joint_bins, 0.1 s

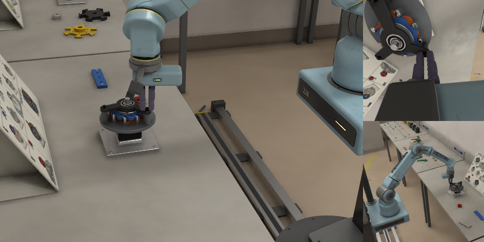R joints -19 48 -21 85 4 59 79, 646 68 115, 0 0 -100, -97 22 0, 7. Torso joints 532. Base. Camera 921 1213 743, -26 -83 -49, -96 29 2

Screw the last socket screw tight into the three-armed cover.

126 128 125 128 131 129 137 0 128 128 128 128
